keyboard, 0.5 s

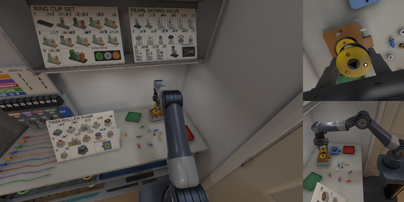R 57 610 692, 1 100 -1, 29 -1 -96, 58. Base. Camera 774, 0 62 78, 100 0 0

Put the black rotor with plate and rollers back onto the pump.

> a8 f26 w13 e7 x10
